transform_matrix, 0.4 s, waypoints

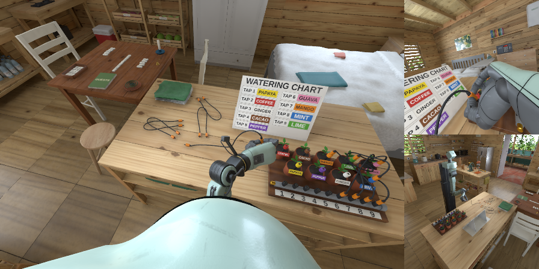R 544 -129 1019, 84 -12 -54, 8 -94 34, 0, tips 22 43 128, 25 68 130, 8 54 76, -14 52 67. Base. Camera 103 18 1575, 59 15 -79, 25 -97 0
matrix: 0.544 0.081 0.835 0.544 0.326 -0.938 -0.121 -0.129 0.774 0.338 -0.536 1.019; gripper: 0.000; thumb: 0.022 0.043 0.128; index: 0.025 0.068 0.130; middle: 0.008 0.054 0.076; ring: -0.014 0.052 0.067
base: 0.000 0.000 0.000

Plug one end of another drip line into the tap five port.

matrix: 0.424 -0.311 0.851 0.521 0.083 -0.922 -0.378 -0.289 0.902 0.231 -0.365 1.020; thumb: 0.027 0.063 0.117; index: 0.029 0.049 0.118; middle: 0.008 0.054 0.075; ring: -0.014 0.051 0.068
